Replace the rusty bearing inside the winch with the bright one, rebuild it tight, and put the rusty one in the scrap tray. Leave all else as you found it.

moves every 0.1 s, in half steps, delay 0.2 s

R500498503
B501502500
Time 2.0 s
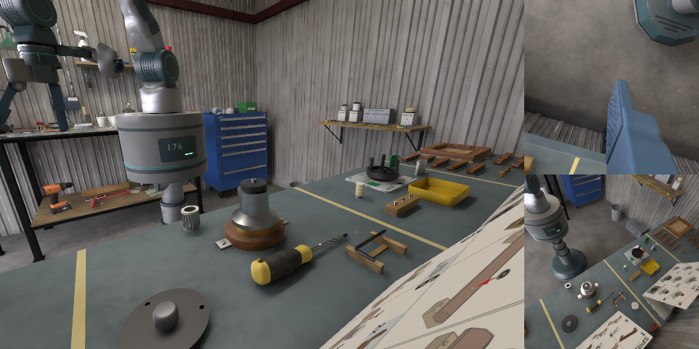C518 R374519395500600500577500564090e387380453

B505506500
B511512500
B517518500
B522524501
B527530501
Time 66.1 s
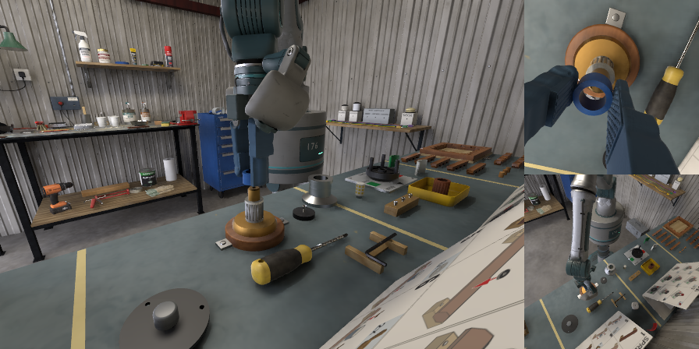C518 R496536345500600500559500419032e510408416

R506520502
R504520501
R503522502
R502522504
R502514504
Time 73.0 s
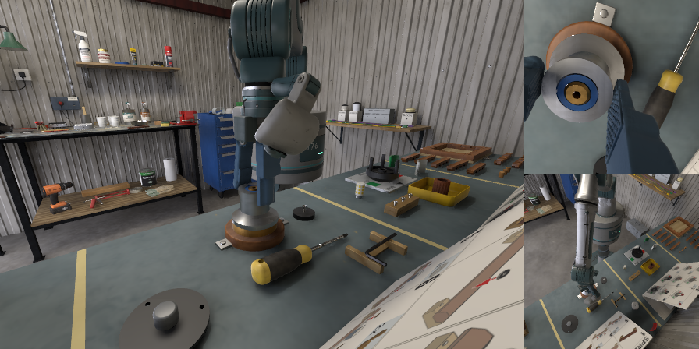C518 R499544342500600500559500419068e512414411

hold
hold
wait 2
R500466500500500500487
R506438502
R535440523497500498500
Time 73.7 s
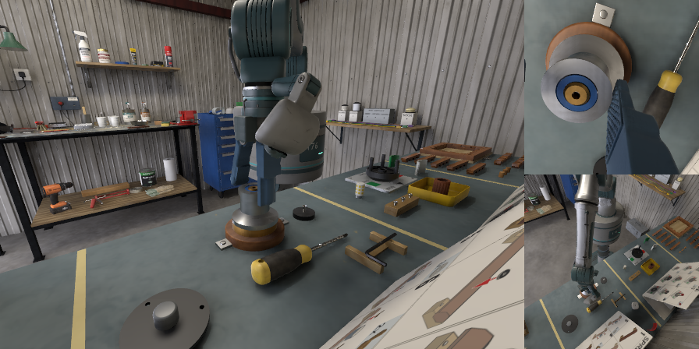C518 R499544342500600500559500419074e512414411

R570468551494500495500
R590496567492500494500
R593520573493500493500
R577550561495500494500
R554572541496500495500
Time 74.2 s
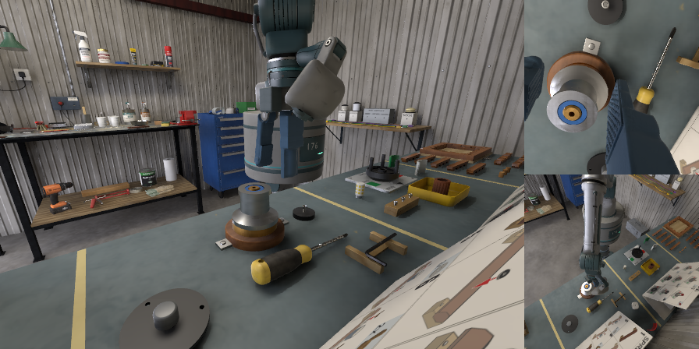C518 R512534350502600495559495419060e518402420

R527578521
R509568508
R501538506
hold
hold
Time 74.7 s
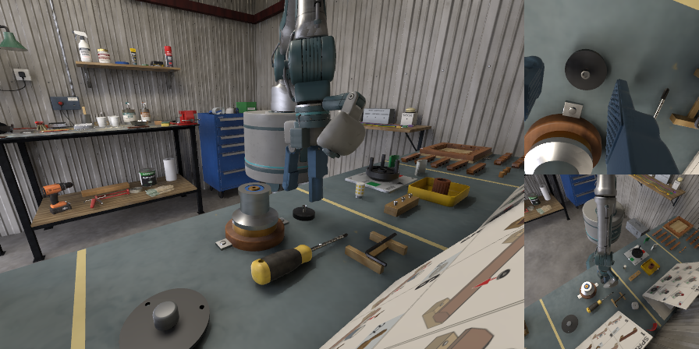C518 R524552359506600493558491419061e523407415

R499496502
R500500500
R502516501
R503532502
R502538501
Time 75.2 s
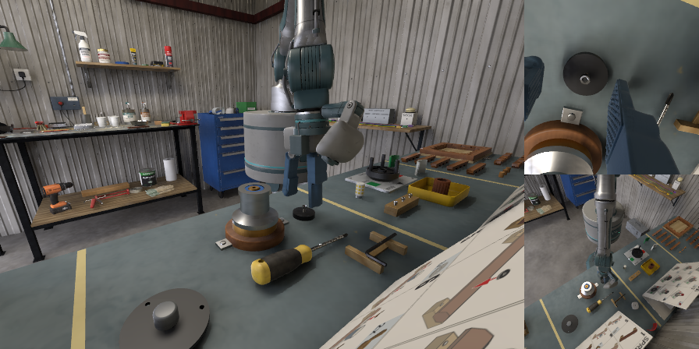C518 R524554360506600493558491419061e523408414

R500534500497500501460
R499518504499500502460
R499504509500500500460
R501498506498500499460
R499500504500500500490
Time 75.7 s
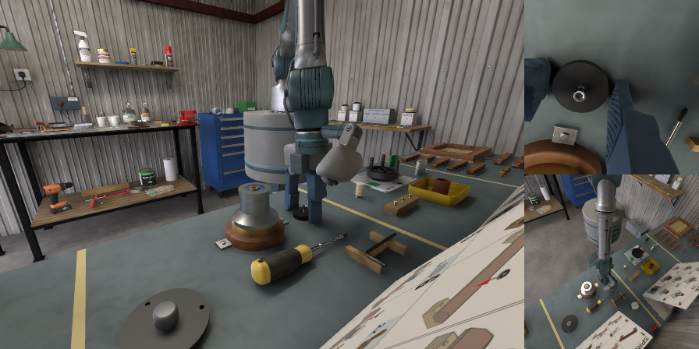C518 R525562360505600493558491419047e523414410

R499500504500500500490
R499500504500500500490
hold
hold
hold
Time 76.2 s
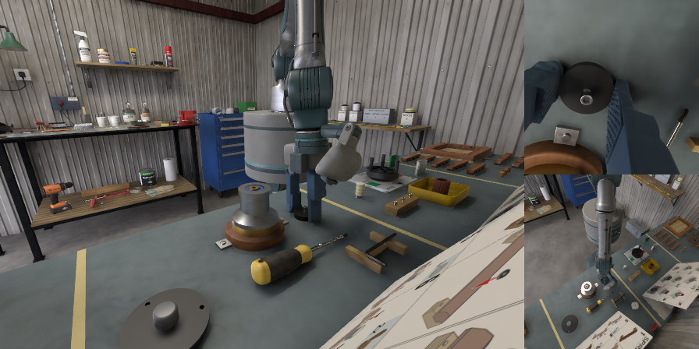C518 R525562360506600492558490419045e523414410

hold
hold
R499472504
R498440503
R497408501
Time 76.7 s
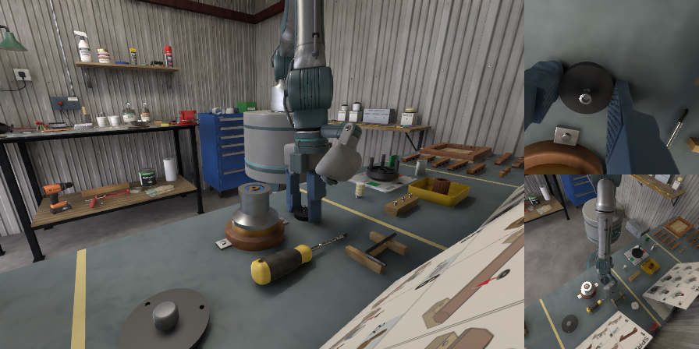C518 R525562360506600492558490419045e523414410

R494392498
R474392488
R451404473
R426434456
R411462446
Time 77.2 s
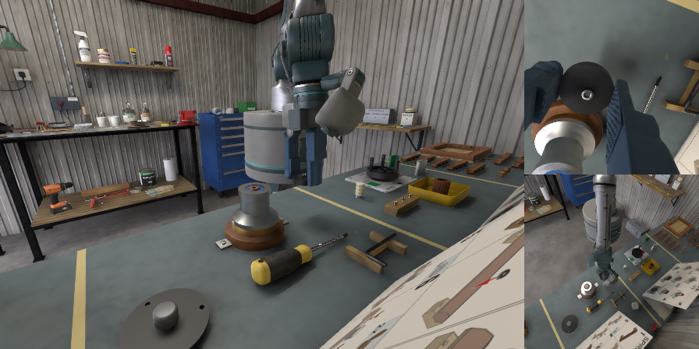C518 R522539359505600492558490419045e522399422

R408486444
R419502451
R451522472
R481534492
R499524502
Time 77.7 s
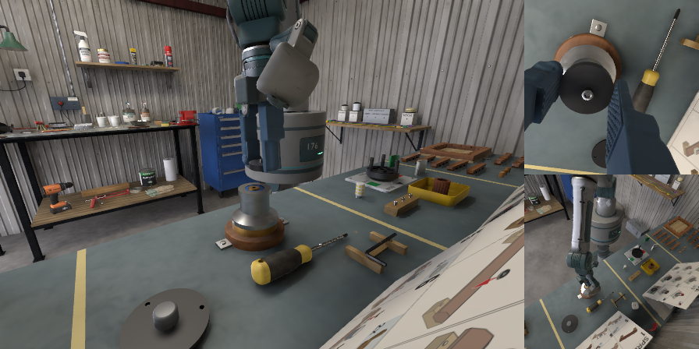C518 R500531345506600493559491419045e511403420

R502508504
R501498503
hold
hold
R501498503
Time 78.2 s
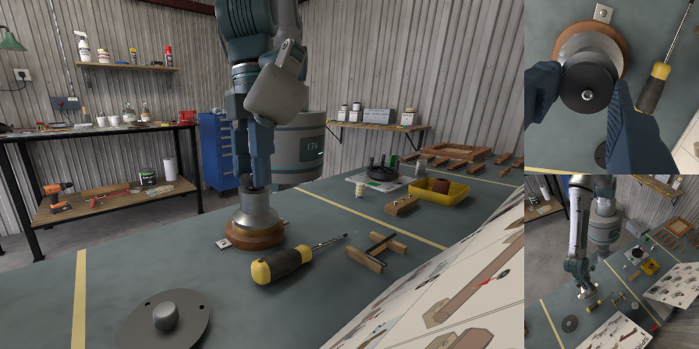C518 R498536343505600492558491419045e509407417

R502500504
R502502504
R502504504
R501504503
R501504503
R499504502
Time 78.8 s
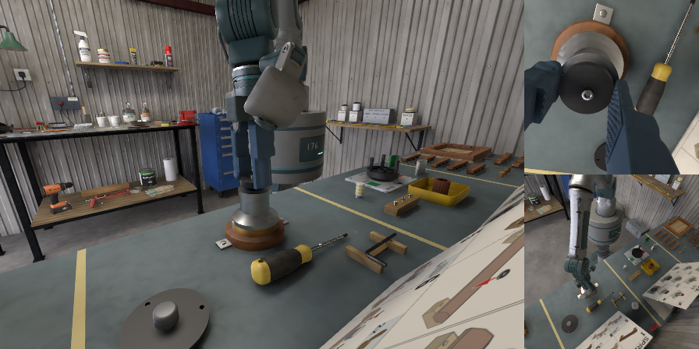C518 R498537343505600492558491419045e509408417

R499504502
hold
hold
R501498503500500500514
R501498503500500500512
hold
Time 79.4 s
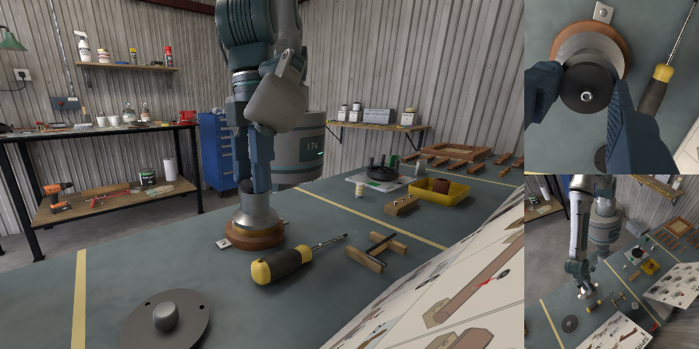C518 R498539343505600492558491419045e509409416

hold
hold
R502492501
R503486499
R503480499
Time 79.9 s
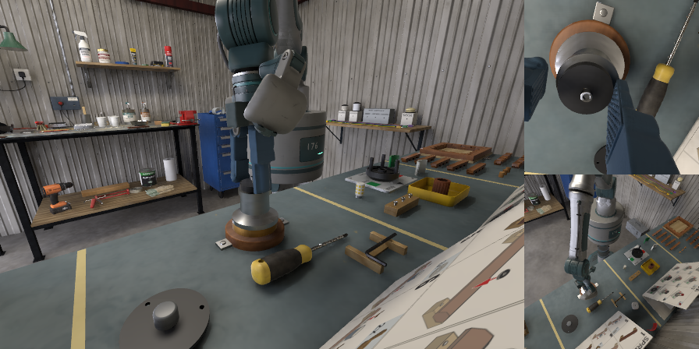C518 R498539343506600493558491419058e509409416

R502480504502500501472
R499488519508500506500
R499496533514500512500
R502500533510500510500
R503498524
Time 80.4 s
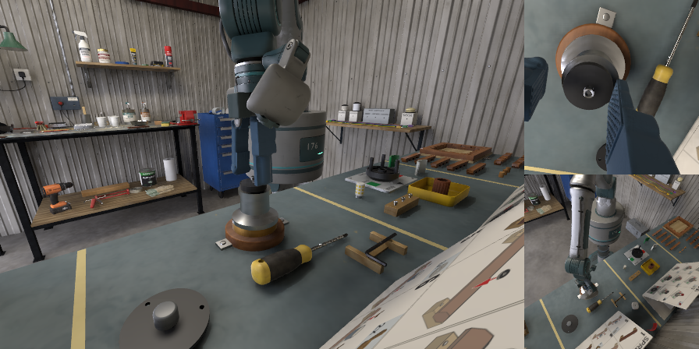C518 R498536345503600497559496419053e510407417

R500498517
R493496513
R484494501
R473494490
R465496484
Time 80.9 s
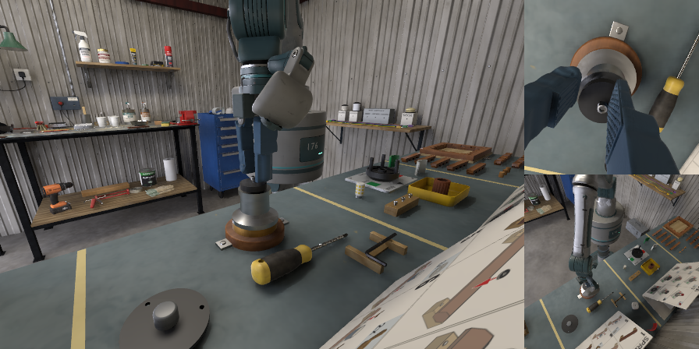C518 R498536349500600500559500419030e511406418

R466498485
R481498489
R501498498
R530498517
R548496532500500500500
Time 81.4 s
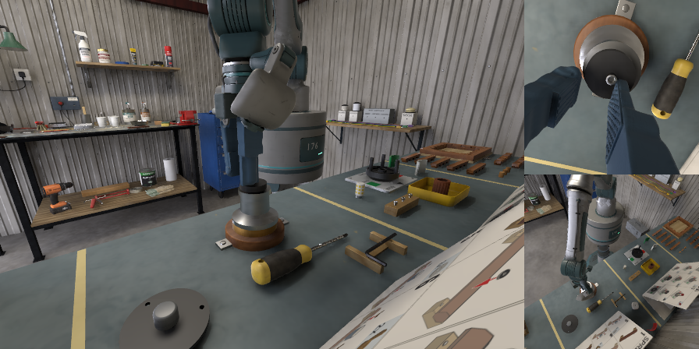C518 R492536345500600500559500419030e508409416

R533496529
R504498518
R482498502
R471498489
R462498485
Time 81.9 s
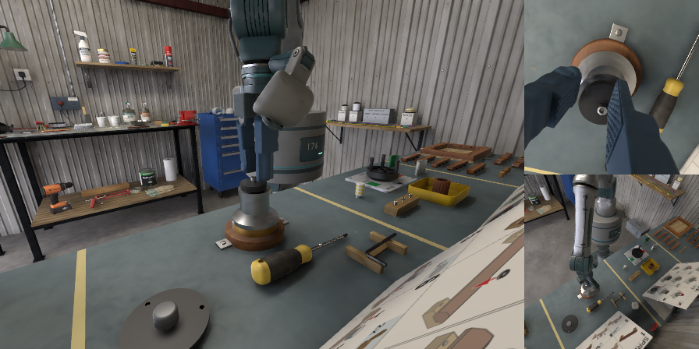C518 R499536350500600500559500419030e512405418

R465498484
R481498489
R501498496
R531496515
R548494532
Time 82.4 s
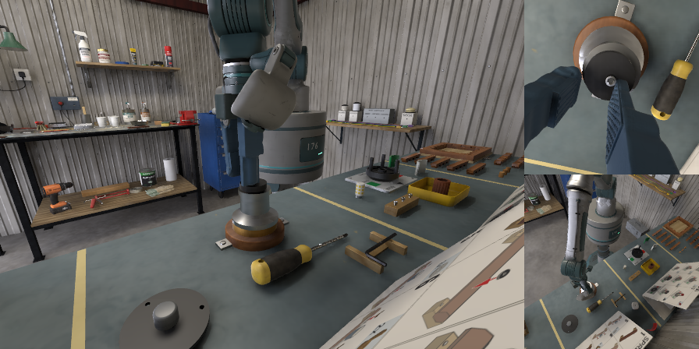C518 R492536345500600500559500419030e508409416

R532492531
R503496517
R481500499
R472500487
R464500481
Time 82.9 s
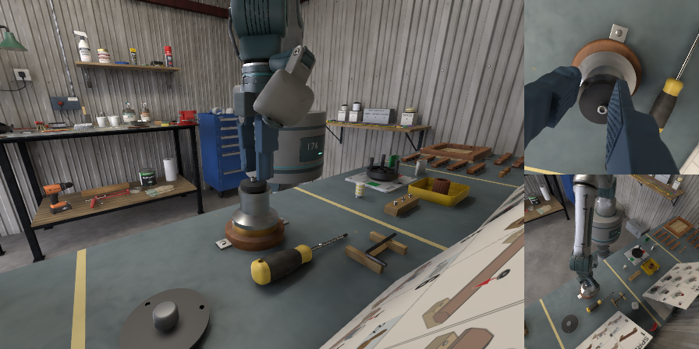C518 R499535350500600500559500419030e512405418

R467500484
R482498487
R502498494
R528496513
R544496532
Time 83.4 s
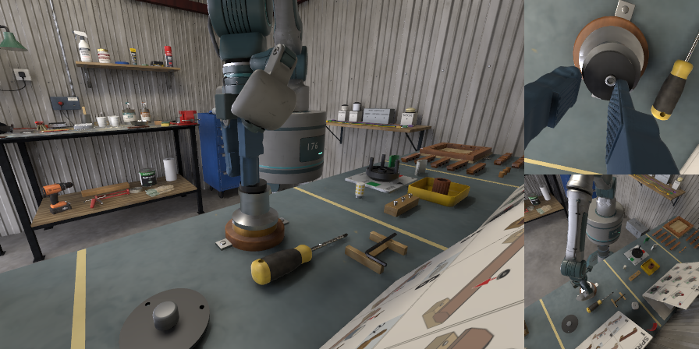C518 R492536345500600500559500419030e508409416

R529496531
R501496516
R481498499
R471498489
R465498484
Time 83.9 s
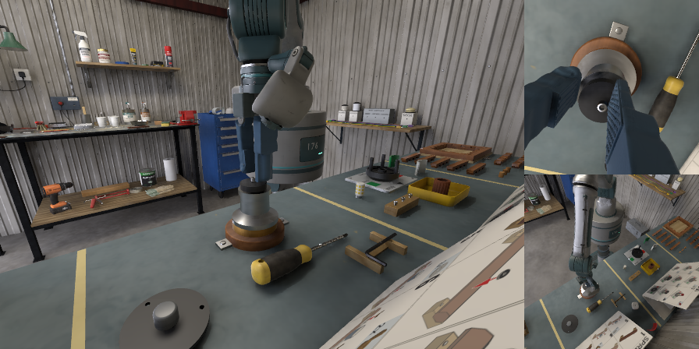C518 R498536349500600500559500419030e511406418

R467498484
R482498487
R504498495
R529498514
R545498530
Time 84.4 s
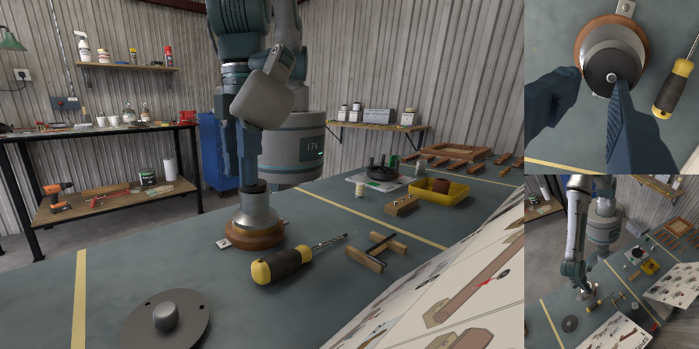C518 R492536344500600500559500419030e508409415

R529496528
R503496517
R482498502
R473498490
R466498485
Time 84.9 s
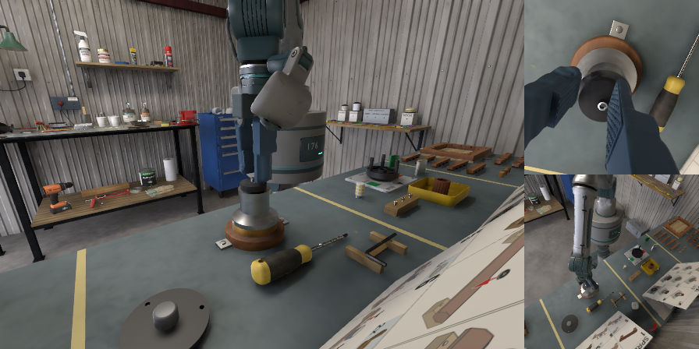C518 R498536349500600500559500419030e511406417

R469498485
R484498488
R504496495
R530496517
R546498536
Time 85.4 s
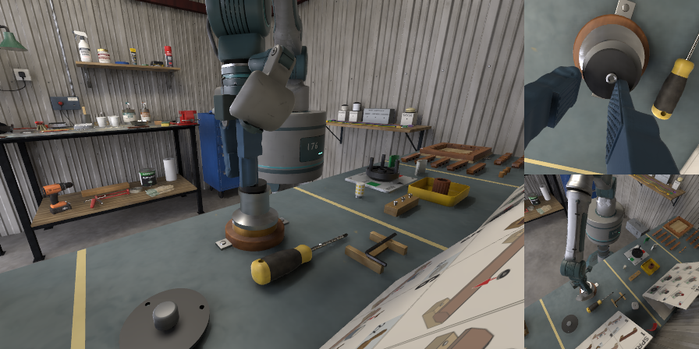C518 R492536344500600500559500419030e508409415

R531498535
R503498520
R483498500
R471498489
R461496482
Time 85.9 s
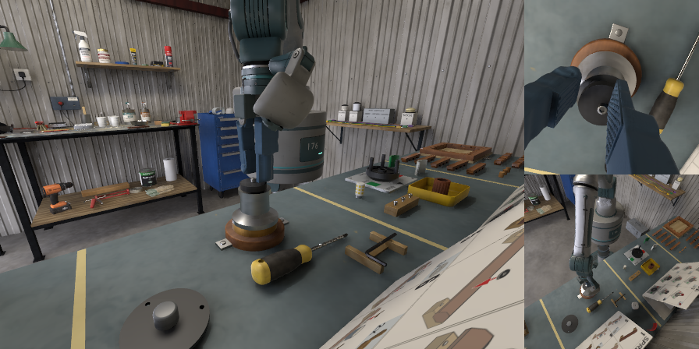C518 R499536350500600500559500419030e512406418

R465494484
R480494490
R500496497
R528496515
R547498531
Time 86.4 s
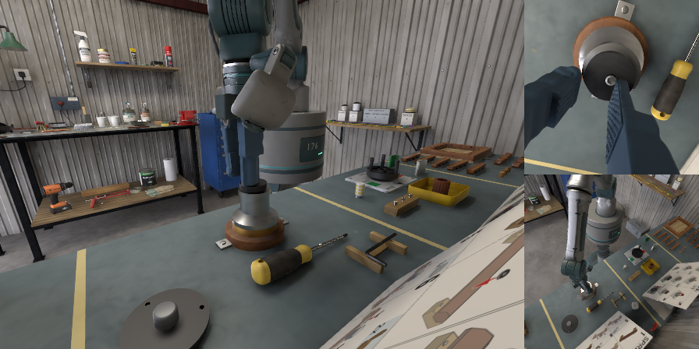C518 R492536345500600500559500419030e508409416

R532498531
R504498518
R480498500
R468496487
R457494481
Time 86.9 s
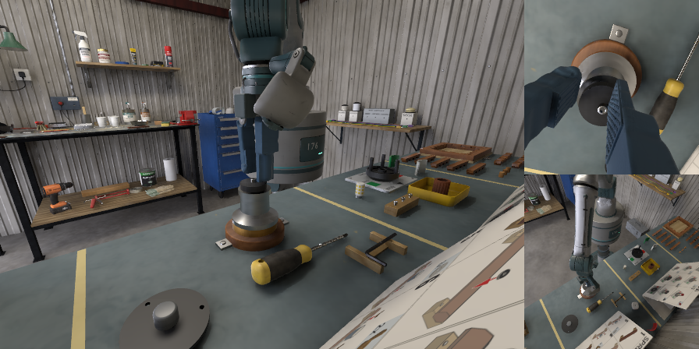C518 R499536350500600500559500419030e512405418

R463496483
R481496489
R504496498
R529496518
R544496534
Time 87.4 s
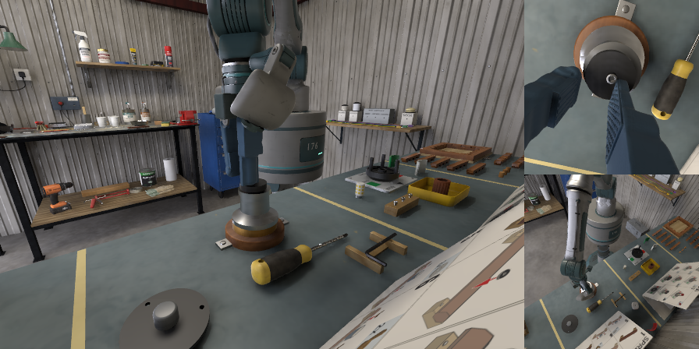C518 R492536345500600500559500419030e508409416

R535496527
R512496511
hold
hold
R497498508
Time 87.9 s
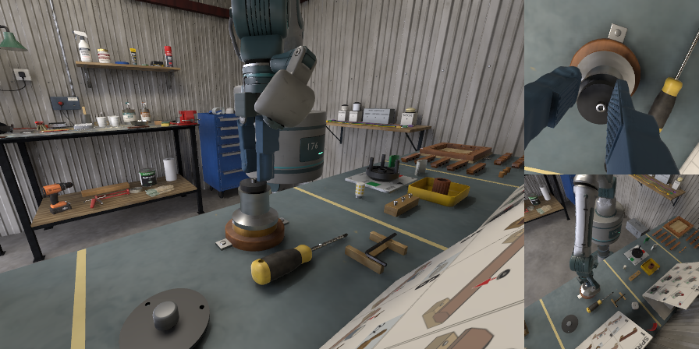C518 R499536349500600500559500419030e512405418

R491498509
R481496499
R471496489
R463498483
R464498481
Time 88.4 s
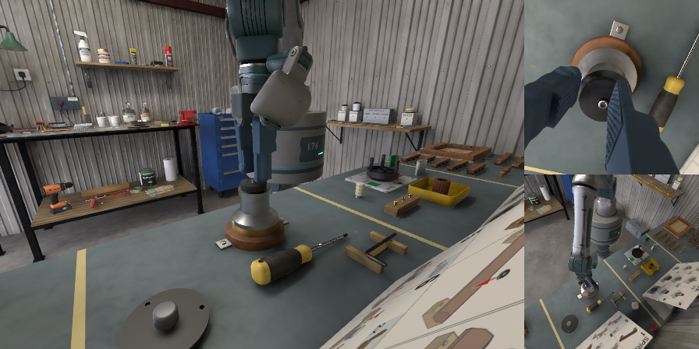C518 R497536349500600500559500419030e511406418

R477498484
R497498490
R516496505
R528494513
R519494511
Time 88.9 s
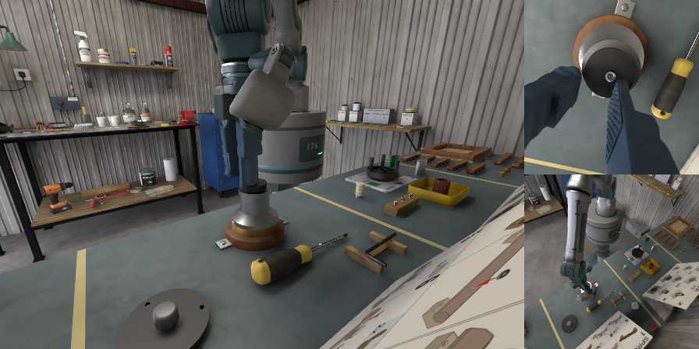C518 R492536344500600500559500419030e508409415

hold
R498498503
hold
R503494502500500500483
R511472491
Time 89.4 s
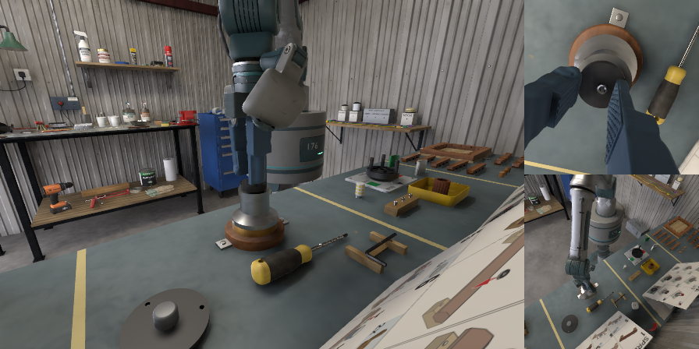C518 R495536346500600500559500419030e510408416

R525456479498500499500
R561474470490500493500
R595508470481500486500
R615536478474500482500
R620550486471500478500
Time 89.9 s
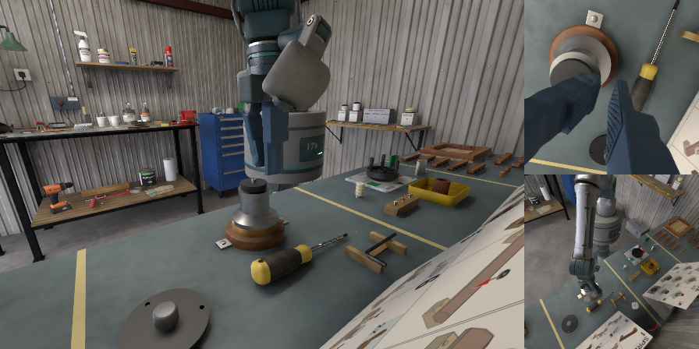C518 R505531340503600495559494419013e513406417

R619550492472500480500
R612542492474500480500
R586530493477500483500
R554520497483500489500
R527510500
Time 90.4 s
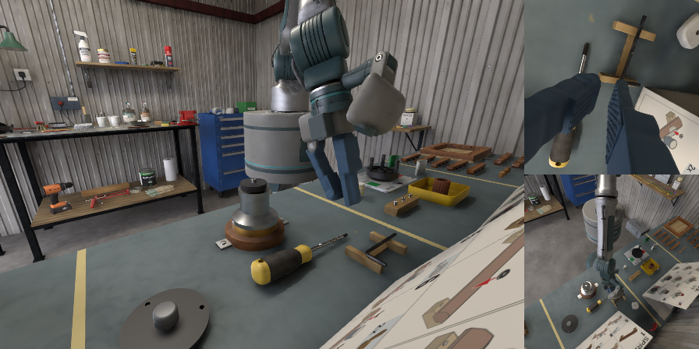C518 R536543336520594472555466424013e524408414

R510502503497500496500
hold
hold
hold
hold
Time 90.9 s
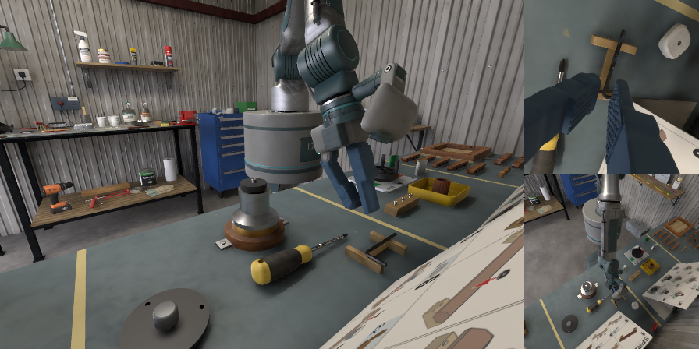C518 R541545335524591467553460426013e526409413

R503510493
R509524482
R512538475
R513544473
R509542482
R504536491
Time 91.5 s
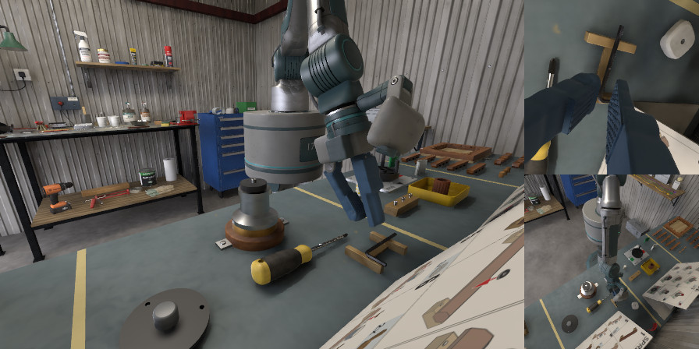C518 R543551331524592468553460426013e527415410

R501526498497502501500
R501518503
R501510503
R502506501
R502502501
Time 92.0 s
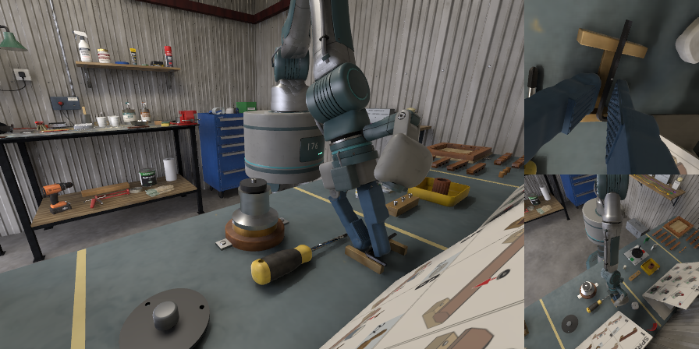C518 R544560328523591467553460425013e528423405

R501502503
R499502502
R499502502
hold
hold
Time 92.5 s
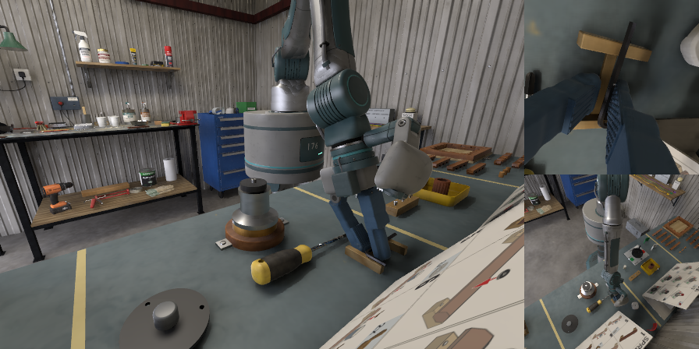C518 R545562328523591467553459426013e528425404

R501498503500500500488
hold
hold
hold
hold
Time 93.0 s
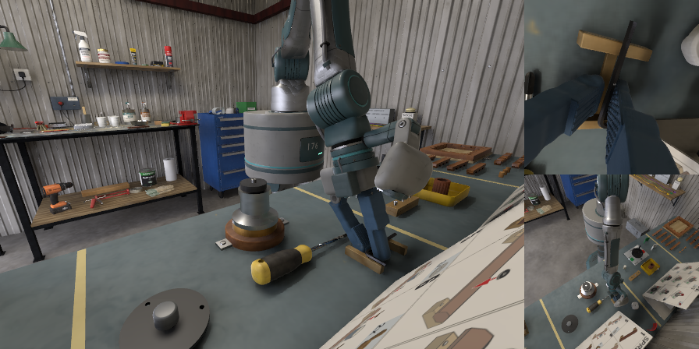C518 R545562328523592467553460425005e528425404

hold
R497484505
R494458508
R485430513503494504500
R475412519507484508500
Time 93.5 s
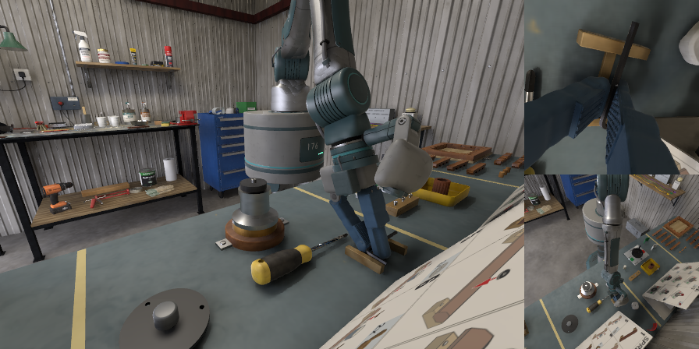C518 R544560328523591467553460425004e528424404

R457406528514474516500
R432406540521466523500
R418412542522460529500
R414420537521456532500
R422436530517456537500
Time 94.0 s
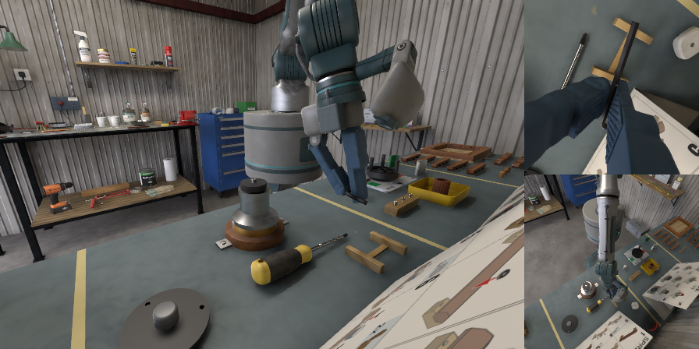C518 R533537335517597481572475436004e525409414

R433452528511458540500
R443466526505458542500
R448474520501458544500
R451482517498460543500
R454486513496460542500
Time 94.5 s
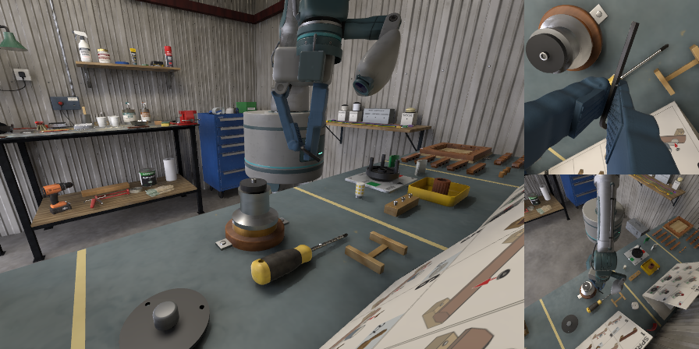C518 R514524342487599493595510469004e524401421

R455488514493460543500
R459490514492460544500
R463492514493458543500
R463492512492458541500
R463492510490460542500
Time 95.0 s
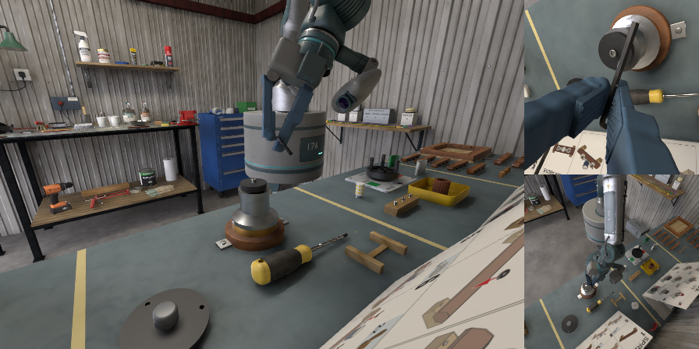C518 R502521345456587477589546503004e528396425

R465492512490460540500
R467496510491458541500
R468498511491458541500
R469506510491460539500
R474516508490462538500
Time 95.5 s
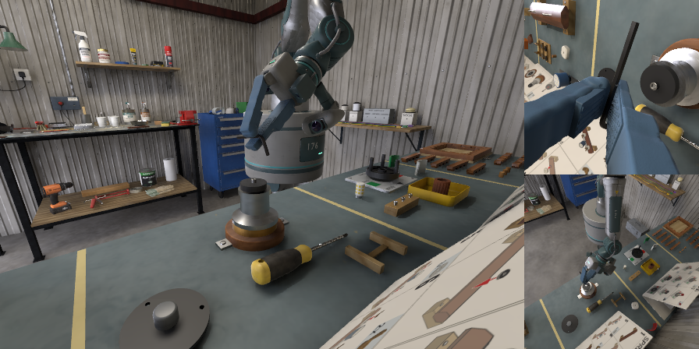C518 R492520347441564451559576527004e529395426

R481528506491470530500
R491536504495482518500
R497528503498492507500
R499512504
R499500504
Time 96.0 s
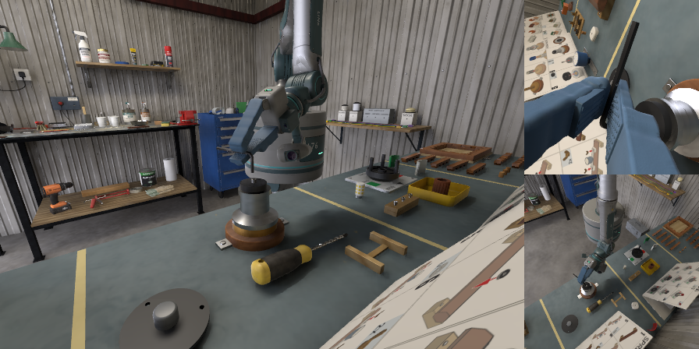C518 R486527348442545432530589534004e525405417

hold
hold
R499500503
R497506505
R497508505
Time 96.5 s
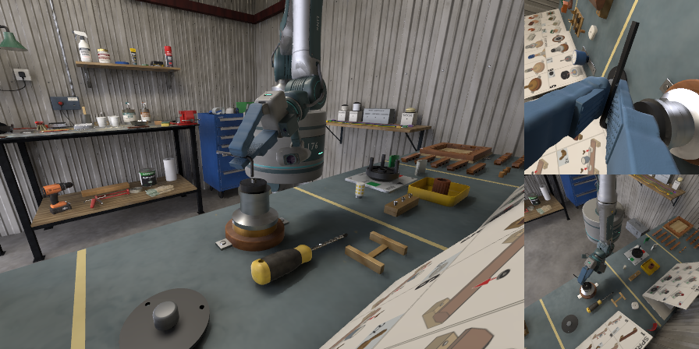C518 R486528348442545432529589534004e524407415

R499508504
R501506504
R502504506
R502502506
R503500508
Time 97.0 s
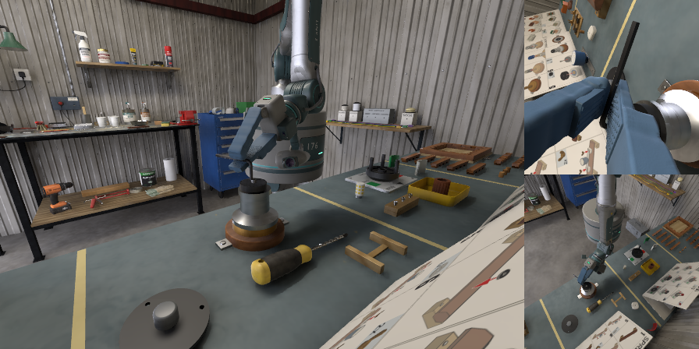C518 R486530349442544431530590533004e524408414

R504500507
R504500507
R502500506501502502500
R500502506501508502500
R500502506502512499500
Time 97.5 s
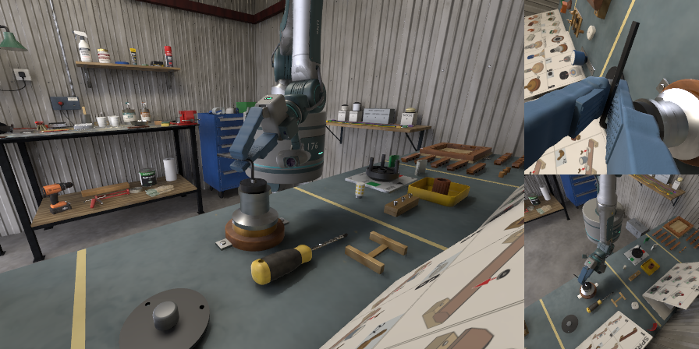C518 R486530349442544432529590533004e524408414

R500502506502514499500
R500502506500512500500
hold
hold
hold
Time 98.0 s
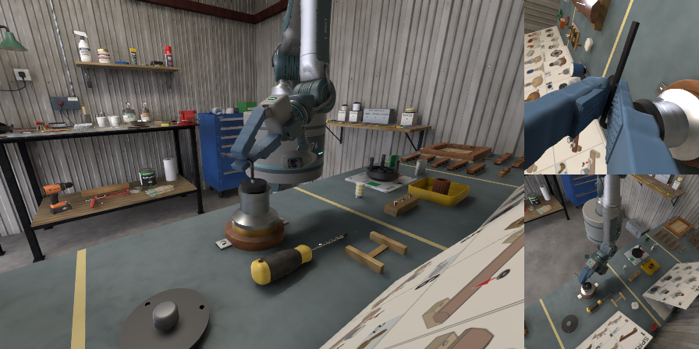C518 R487530350435544438532590530004e528409414

R500502504503508501500
R501502508503522501500
R503502512502530499500
R507500512500534500500
R506500513500534500500
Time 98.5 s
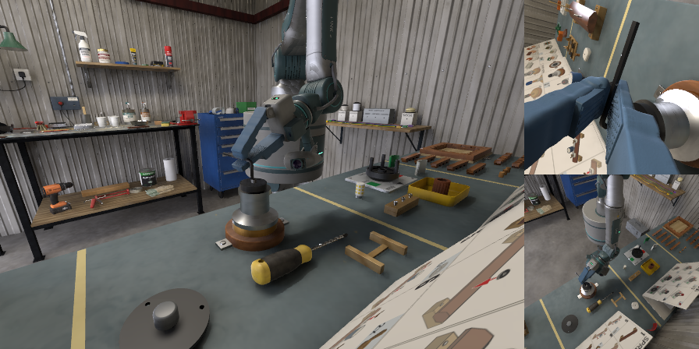C518 R487530351429544445535590527004e530410413

R507500513502534499500
R507500512502534499500
R508500512501534501500
R509500511501534501500
R510500510501534498500
